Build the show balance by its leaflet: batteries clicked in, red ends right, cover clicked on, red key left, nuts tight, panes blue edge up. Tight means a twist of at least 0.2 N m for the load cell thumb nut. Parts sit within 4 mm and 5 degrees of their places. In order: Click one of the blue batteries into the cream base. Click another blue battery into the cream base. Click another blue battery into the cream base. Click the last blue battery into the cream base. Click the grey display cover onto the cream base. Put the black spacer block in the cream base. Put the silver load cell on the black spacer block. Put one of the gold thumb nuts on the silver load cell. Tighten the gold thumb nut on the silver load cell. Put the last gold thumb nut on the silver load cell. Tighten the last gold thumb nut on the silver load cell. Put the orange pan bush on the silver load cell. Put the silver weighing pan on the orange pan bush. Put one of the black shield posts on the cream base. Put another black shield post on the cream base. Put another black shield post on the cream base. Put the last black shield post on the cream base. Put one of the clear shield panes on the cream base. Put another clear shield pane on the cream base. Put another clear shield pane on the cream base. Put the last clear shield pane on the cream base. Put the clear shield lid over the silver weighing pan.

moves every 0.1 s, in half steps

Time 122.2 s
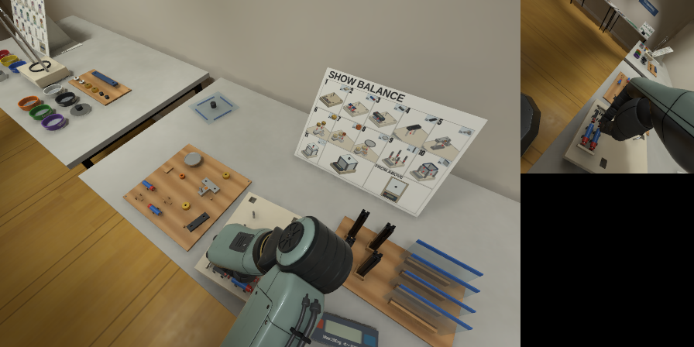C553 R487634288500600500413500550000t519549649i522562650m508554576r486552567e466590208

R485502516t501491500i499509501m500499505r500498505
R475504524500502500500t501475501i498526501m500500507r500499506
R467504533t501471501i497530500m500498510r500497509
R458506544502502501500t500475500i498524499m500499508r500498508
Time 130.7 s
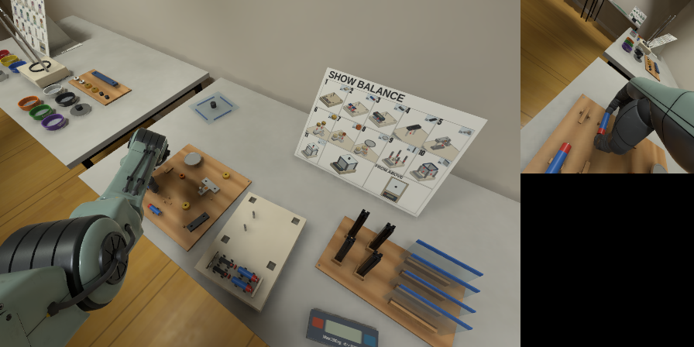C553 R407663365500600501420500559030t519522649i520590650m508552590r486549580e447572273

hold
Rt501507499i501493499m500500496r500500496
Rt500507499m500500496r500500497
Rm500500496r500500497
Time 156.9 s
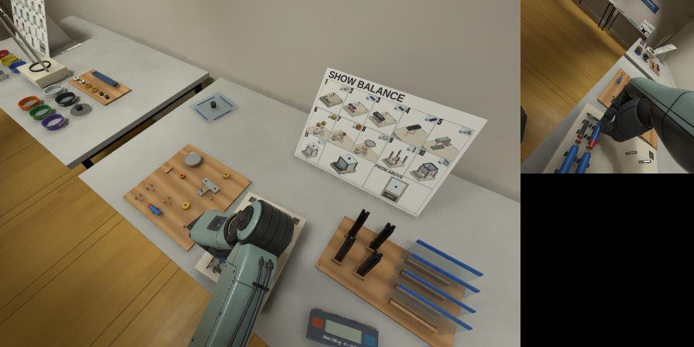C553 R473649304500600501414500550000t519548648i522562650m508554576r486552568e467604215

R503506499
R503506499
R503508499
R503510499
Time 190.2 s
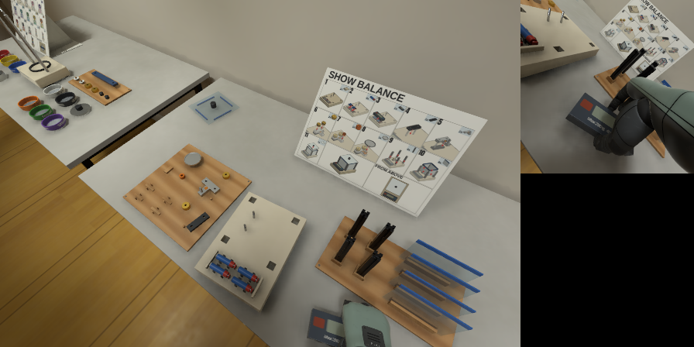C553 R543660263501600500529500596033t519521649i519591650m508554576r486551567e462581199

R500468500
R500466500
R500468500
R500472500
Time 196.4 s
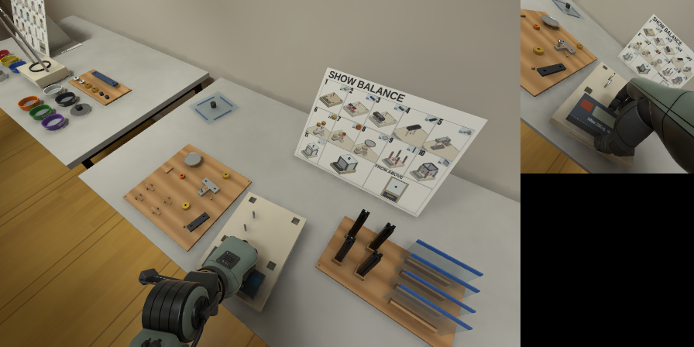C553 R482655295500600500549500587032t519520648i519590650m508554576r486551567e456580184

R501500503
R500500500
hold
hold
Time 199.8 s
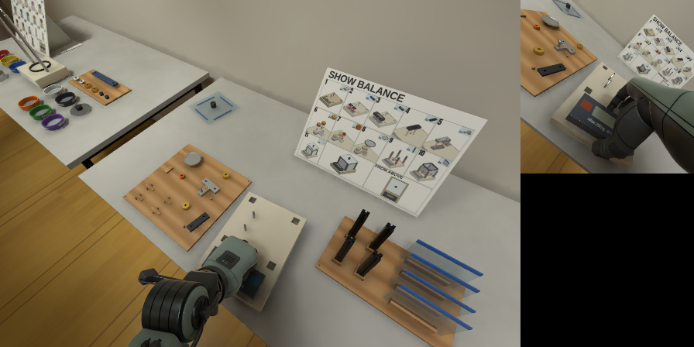C553 R482655295500600500549500587047t519511648i519601650m508552583r487550573e456580183

Rm500501505r500499506
Rm500501504r500499505
hold
R500498500
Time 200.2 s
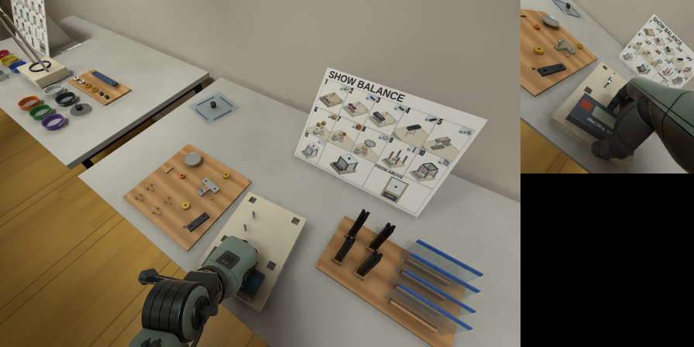C553 R482655295500600500549500587048t519510648i519601650m508553589r487549579e456580183

R500494500t501500500
R500488500
R500480500
R499474497
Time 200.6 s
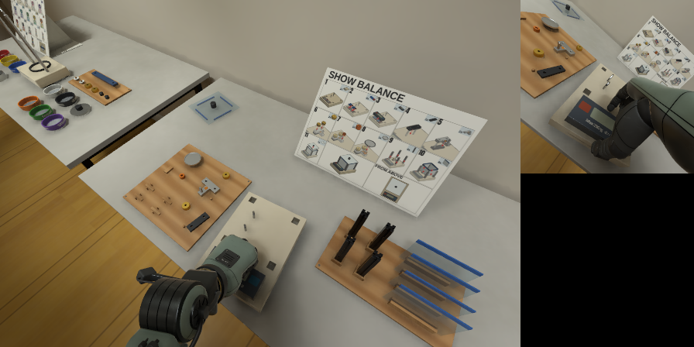C553 R482652295500600500549500587048t520510648i519601650m508553589r487549579e456580183

R499468497
R500462500
R500462500
R500468500
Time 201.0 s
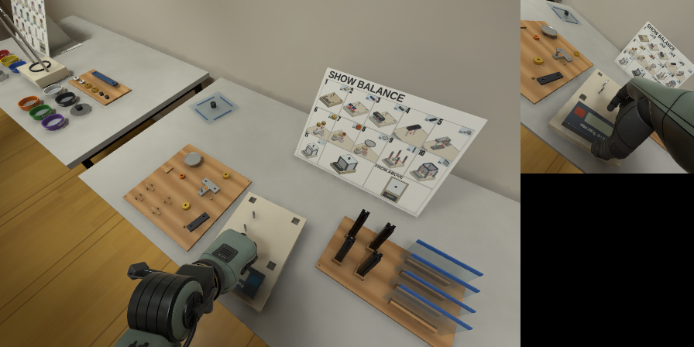C553 R482644294500600500549500587048t520510648i519601650m508553589r487549579e456580181

R500484500
R502496501
hold
R500500500
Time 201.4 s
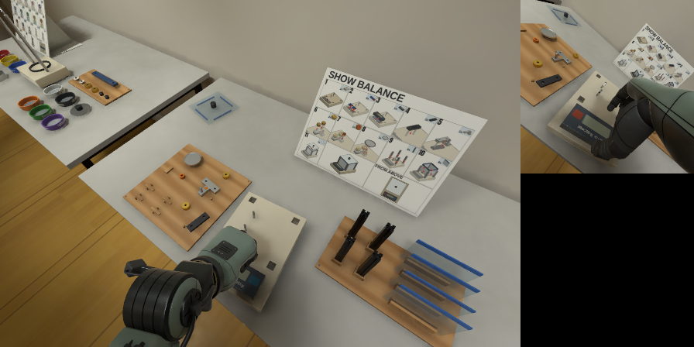C553 R482642294500600500549500587048t520510648i519601650m508553589r487549579e456580182

hold
Rt500497501i500504501
Rt500490501i500512501
Rt500482500i501518499
Rt500481498i501516498
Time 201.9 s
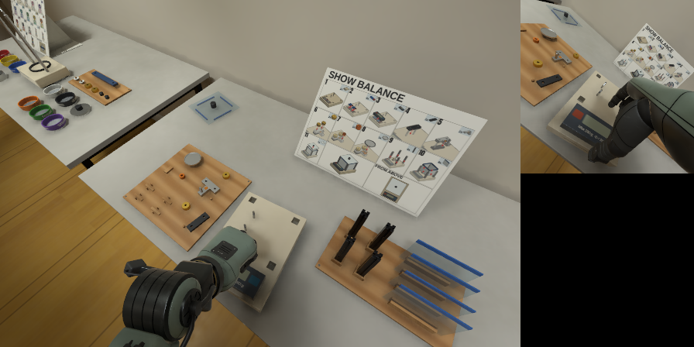C553 R482642294500600500549500587070t520496649i519617650m508553589r487549579e456580182

Ri501512498
Ri500506499
hold
hold
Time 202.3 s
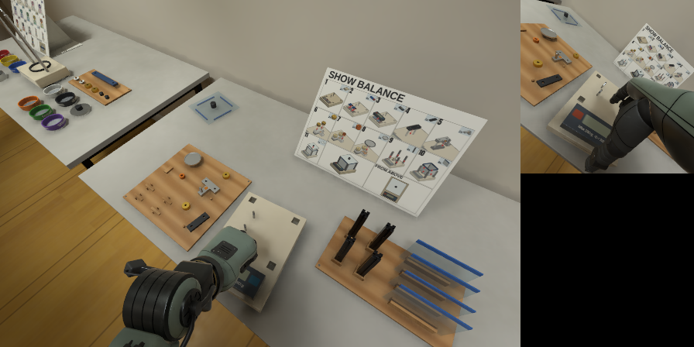C553 R482642294500600500549500587083t520488647i520625648m508553589r487549579e456580182

R497500505501496498500t500507502i500498501
R494502510501490498500t500511501i500495501
R489502514500486500500t500513501i500492501
R485502519500482500500t500512500i500490501
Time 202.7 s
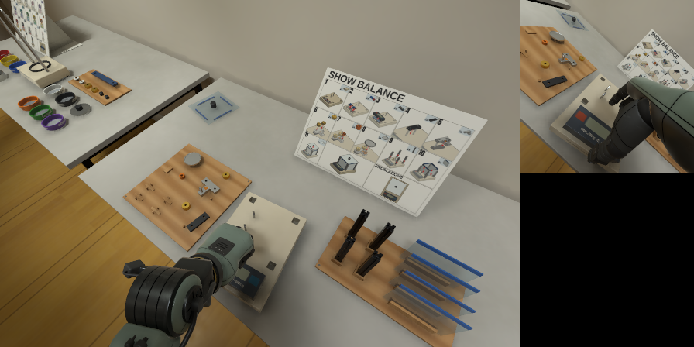C553 R480642296501600500543500590069t520498649i520619650m508553589r487549579e456580183

R484502525500476500500t500510500i500490501
R481500530500470500500t500509499i500490500
R478502531500468500500t500510495i500490500
R478502531502470501500t501511487i500490496
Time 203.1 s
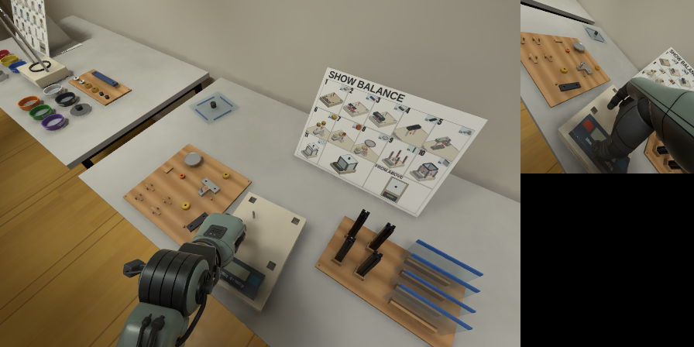C553 R475643303501600500520500598046t520513646i520605650m508553589r487549579e457581188

R479502529502470501500t502511482i500490490
R479502529499470502500t501506487i501490485
R478500531499470502500t501506492i502491484
R478500531502470501500t501507497i502491490
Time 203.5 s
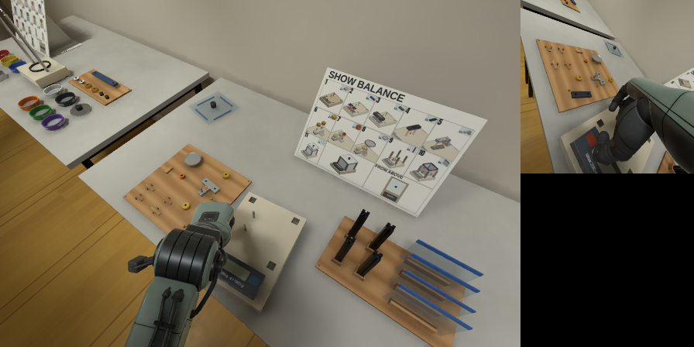C553 R470643310501600500497500600029t522524630i522590632m508553589r487549579e458581195

R477502528502470501500i502491496
R479502529500470500500t500501500i500497500
R479502529500470500500t500501500i500496500
R476502530499470502500t500499500
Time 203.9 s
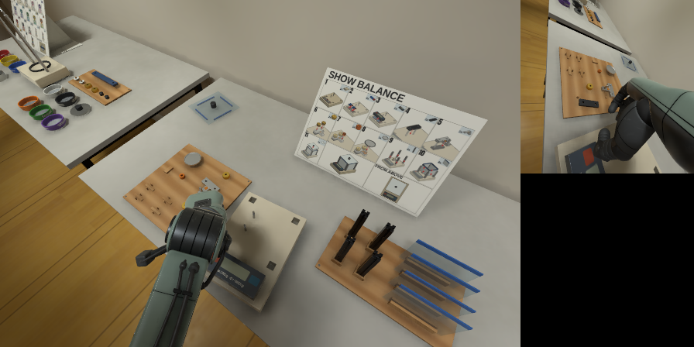C553 R465644317501600501474500597021t522528629i523583631m508553589r487549579e460581204

R478502531501470503500t500503500
R480502532502470501500t500501499i500498499
R479502529500470500500t500506498i501494498m500500497r500500498
R477502528500470500500t500501500i500500501m500499500r500500501
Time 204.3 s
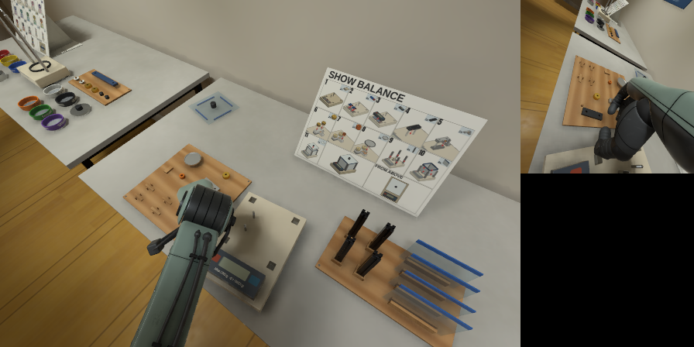C553 R460644324501600501452500588016t522531628i523579629m508553588r487549578e462580214

R479508529500472500500t500502500i500498500r500499500
R479516529499474502500t500499501i500503501m500500502r500500501
R480532528501478503500i500502500
R481544526502484501500
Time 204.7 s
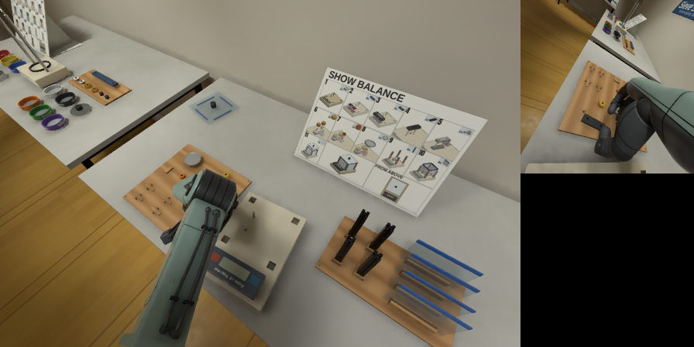C553 R456649329500600501438500578017t522531628i523581630m508552590r487548579e464577225

R484544521500488500500
R488538516500490500500
R492530512502492501500
R495520508502494501500
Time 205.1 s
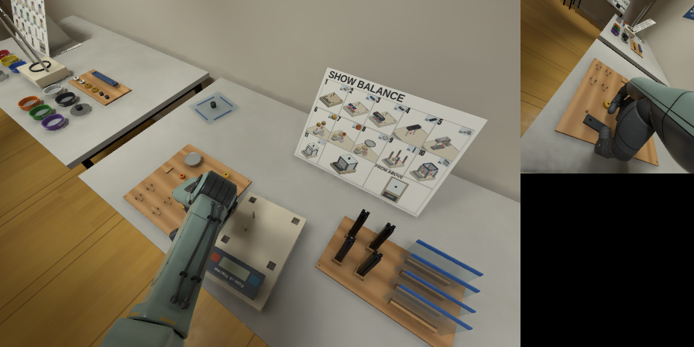C553 R453658334500600501431499572017t522531629i523582630m508552590r487549579e464574234

R497508505
hold
hold
R500504500
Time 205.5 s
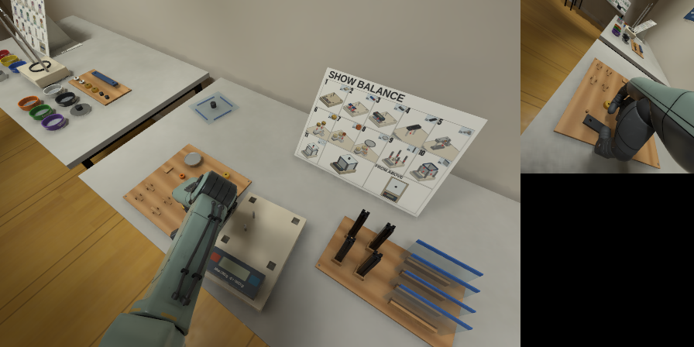C553 R453659334500600501430499572017t522531629i523582630m508552590r487549579e465574235

R500508500
R500510500
R501512498
R501516498
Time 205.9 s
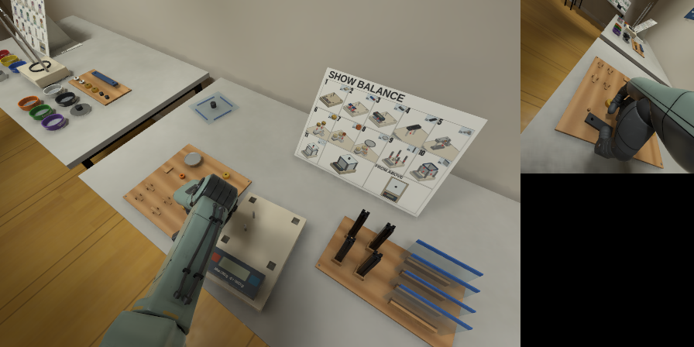C553 R453661334500600501430499572017t522531629i523582630m508552590r487549579e465574236

R499518497
R498516499
R500514500
R500510500
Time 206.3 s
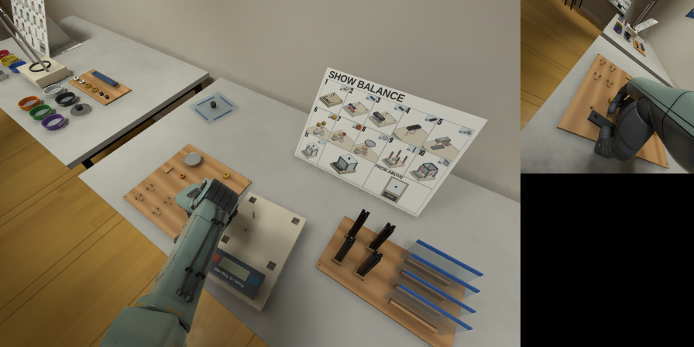C553 R453665334500600501430499572017t522531629i523582630m508552590r487549579e465573237

R500508500
R500504500
R500502500498500499500
hold
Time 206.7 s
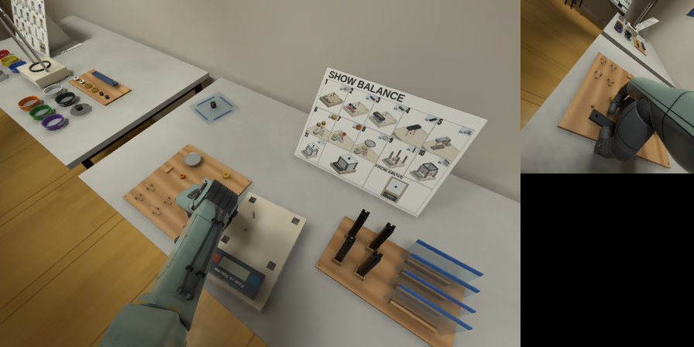C553 R453666334500600500430500572017t522531629i523582630m508552590r487549579e465572238

hold
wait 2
R500502500
R500504500
R500506500
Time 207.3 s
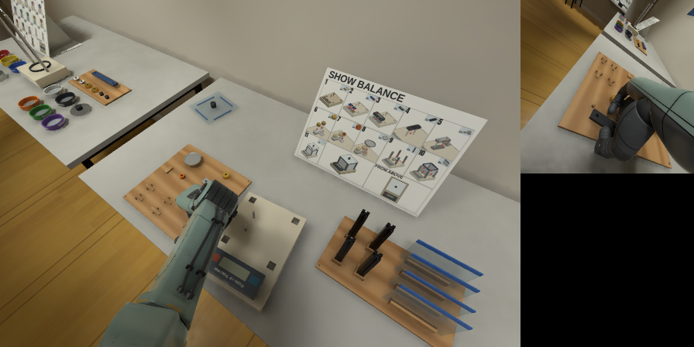C553 R453666334500600500430500572017t522531629i523582630m508552590r487549579e465572239

R500504500
R500504500
R500504500
R500504500
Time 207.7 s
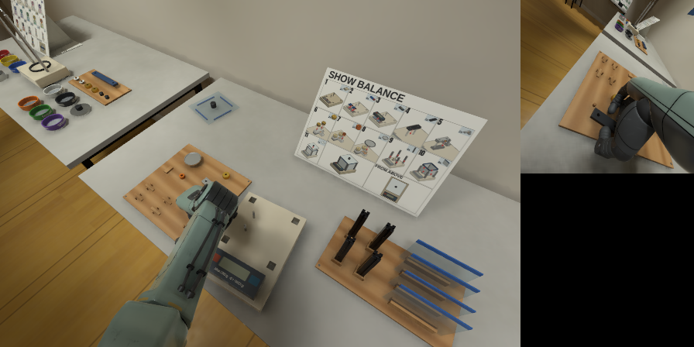C553 R453667334500600500430500572017t522531629i523582630m508552590r487549579e465572239

R500504500
R500504500
R500504500
R500504500
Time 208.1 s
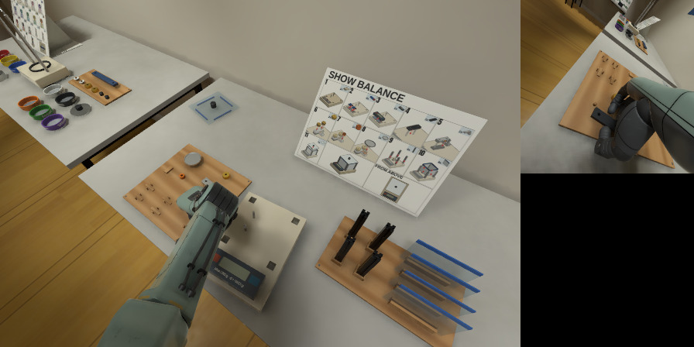C553 R453668334500600500430500572017t522531629i523582630m508552590r487549579e465572240

R501504498
R501504498
R499506497
R500500500
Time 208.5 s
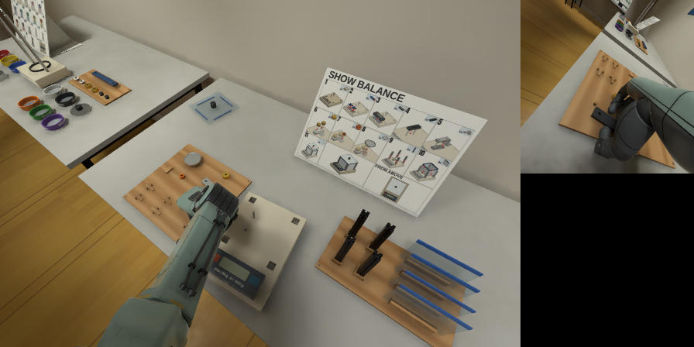C553 R453669334500600501430500572017t522531629i523582630m508552590r487549579e465571240

hold
hold
Ri499500501
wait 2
Rt500502500i500498500
Rt500505500i501495500
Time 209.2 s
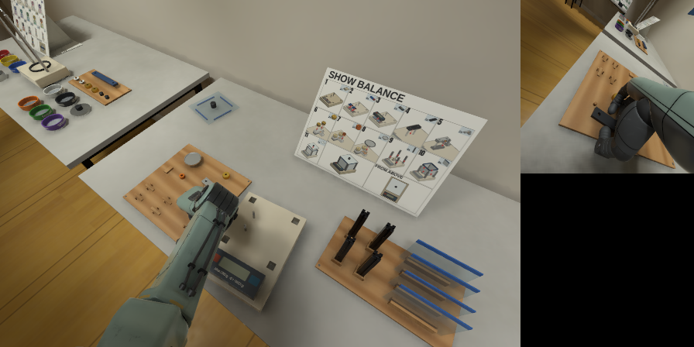C553 R453668334500600500430500572016t522532629i523581630m508552590r487549579e465571240

hold
R499500497i501495500
Rt500502500i500495500
R500500500i500495500
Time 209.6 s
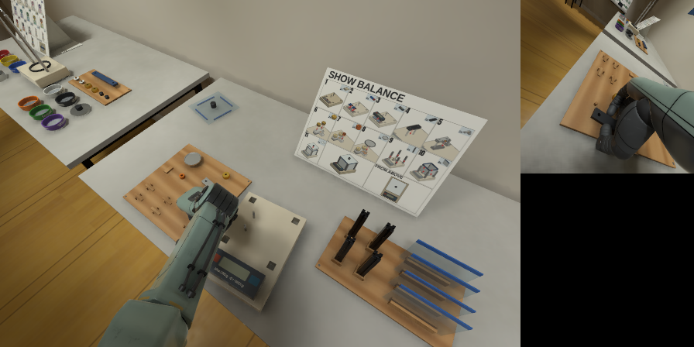C553 R453669333500600500430500572008t522536629i524574630m508552590r487549579e465572240

Rt500499500i499500500
R500502500t500500499i500499499m500500499r500500499
Rt500502498i500498498m500499496r500500496
hold
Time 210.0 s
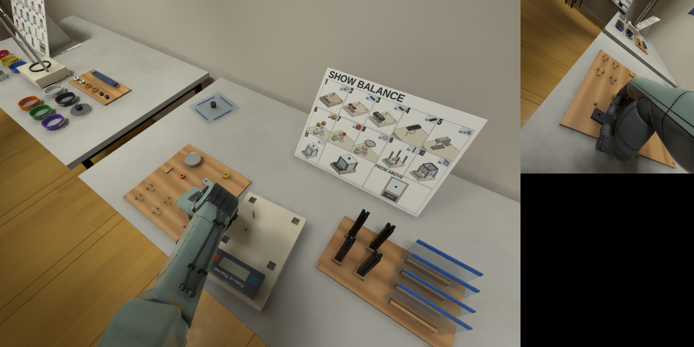C553 R453669333500600500430500572008t522536628i524574630m508552587r487549577e465572240

Rt500503499i500497499m500500496r500500496
R500502500m500500496r500500497
Rm500500496r500500497
Rm500500496r500501497
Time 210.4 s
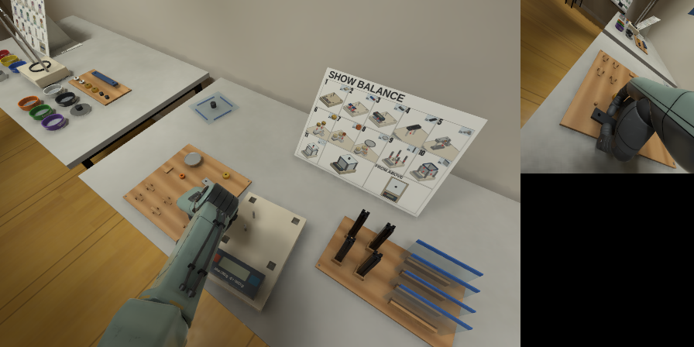C553 R453669333500600500430500572007t522537628i524573630m508552582r487549573e465572240

Rm500500496r500501497
hold
Rm500501498r500501498
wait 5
R500498500
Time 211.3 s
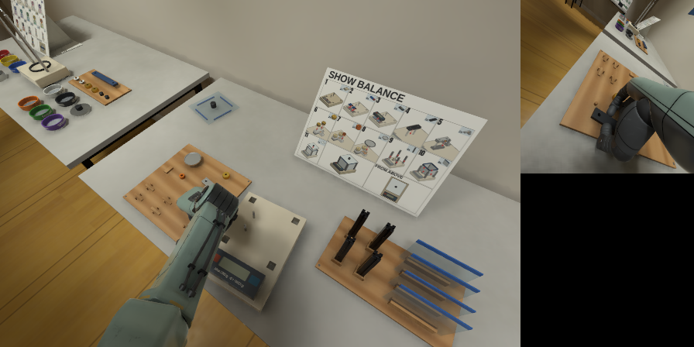C553 R453669334500600500430500572007t522537628i524573630m508553578r487551569e465572240

R500494500
R500490500i500496499m500501499
R500484500
R500480500
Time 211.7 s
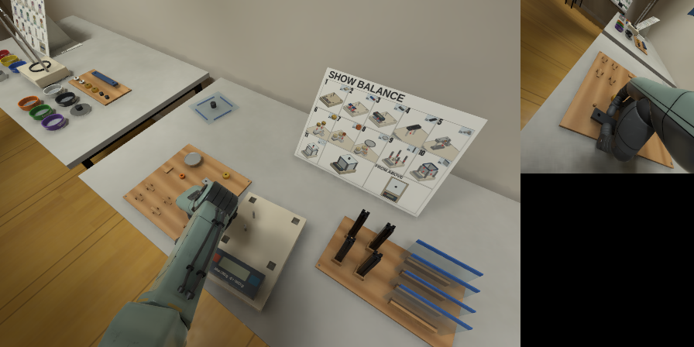C553 R453667334500600500430500572008t522537628i524573630m508554578r487551569e465572238

R500482500
R500482500
R500482500
R500484500
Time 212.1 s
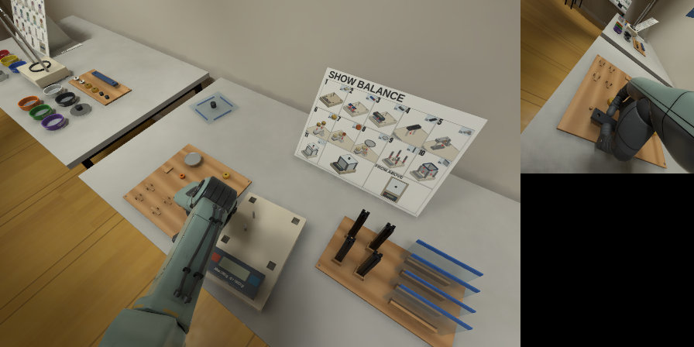C553 R453662334500600500430500572008t522537628i524573630m508554577r487551569e465573236

R500488500
hold
R500498500
hold
hold
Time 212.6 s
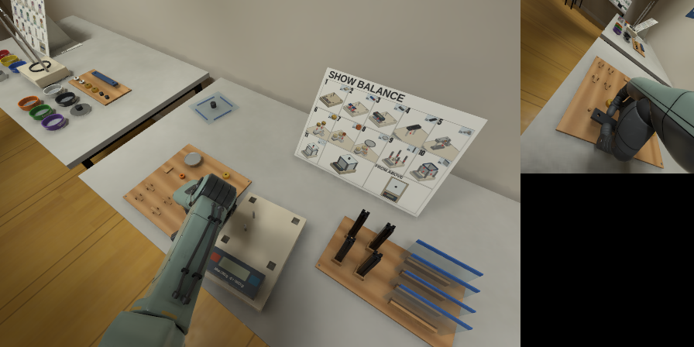C553 R453661334500600500430500572008t522537628i524573630m508554577r487551569e465574236

R502494501
R503488499
R504480500
R504474500
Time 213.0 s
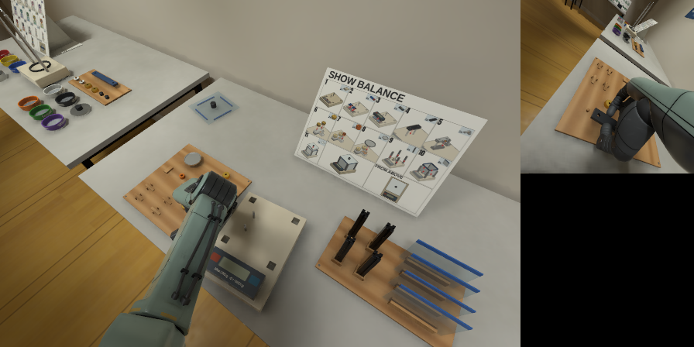C553 R453658334500600500430500572008t522537628i524573630m508554577r487551569e465574235

R507466500
R512464500
R515466502
R519472500500498500500
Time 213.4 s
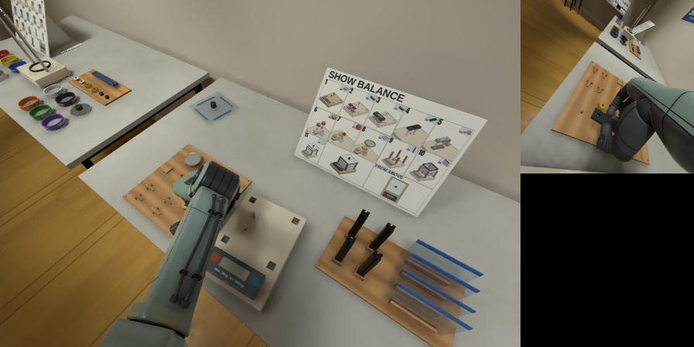C553 R456651334500600501430500572008t522537628i524573630m508554577r487551569e465575233

R525482497500496500500
R534492495500492500500
R539496494500492500500
R542498494500492500500
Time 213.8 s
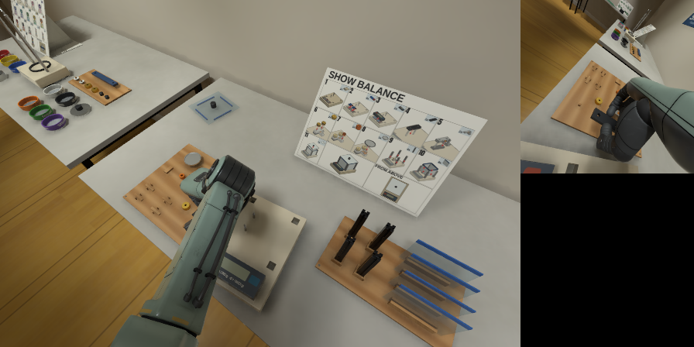C553 R461648333500600501427499569008t522537628i524573630m508554577r487551569e467574234

R540500493500490500500
R540498493498490499500
R542498494498492499500
R541498495500492500500
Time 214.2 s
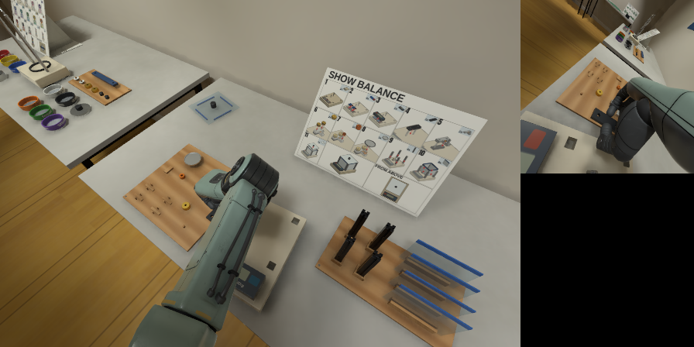C553 R471648332500600501423500564008t522537628i524573630m508554577r487551569e471573236

R540500493499492502500
R540498493498492499500
R542498494498492499500
R540500493500492500500
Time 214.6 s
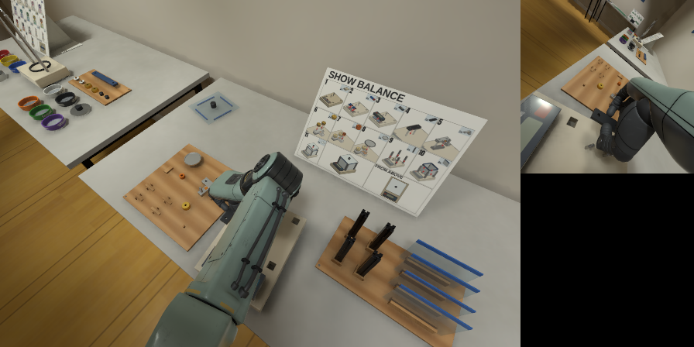C553 R481648330500600501419500558008t522537628i524573630m508554577r487551569e476571239

R541500495500492500500t500502500i501495498
R538502496498492499500
R528508497498494499500
R520512499
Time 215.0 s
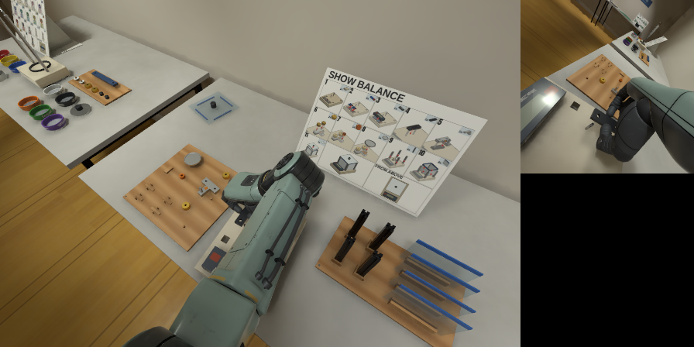C553 R489648329500600501415500553008t522536629i524573630m508554577r487551569e481568243

R513512499
R508510498
R504508498
hold
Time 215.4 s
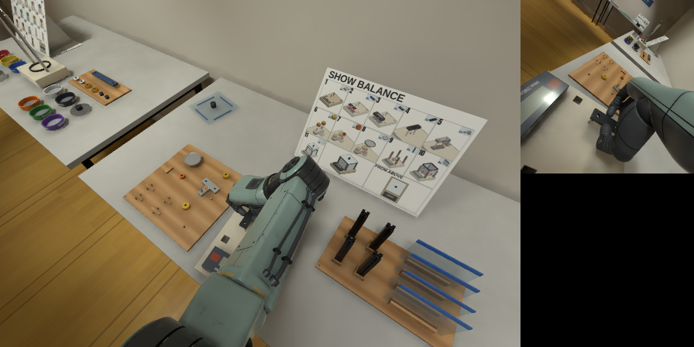C553 R491651329500600500415500553008t522536629i524573630m508554577r487551569e482567244

hold
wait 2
R497500501
hold
R499502502
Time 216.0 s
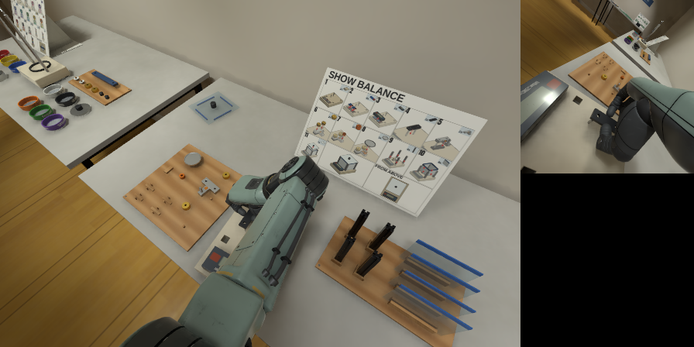C553 R491651329500600500415500553008t522536629i524572630m508554577r487551569e482567244

hold
R500502500
R500502500
R500504500
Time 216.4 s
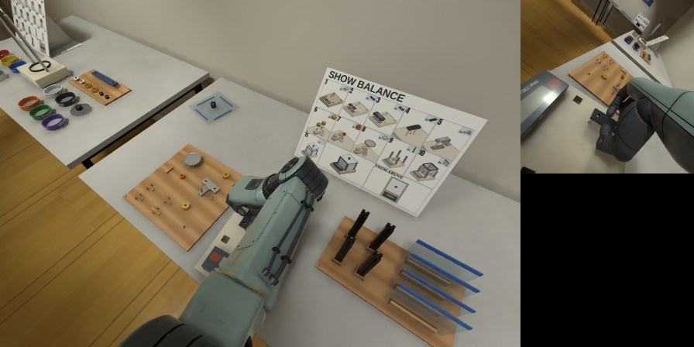C553 R491652329500600500415500553008t522536629i524572630m508554577r487551569e482567244

hold
R500502500
R500504500
R500506500
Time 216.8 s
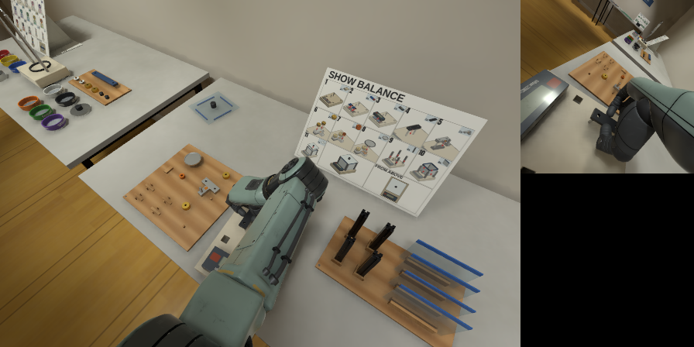C553 R491652329500600500415500553008t522536629i524572630m508554577r487551569e482566245

R500500500
hold
hold
hold
hold
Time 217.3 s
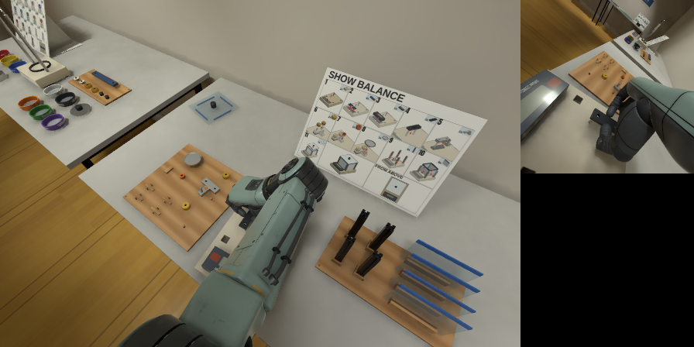C553 R491652329500600500415500553008t522536629i524572630m508554577r487551569e482567244

hold
hold
R500500500
R501500498
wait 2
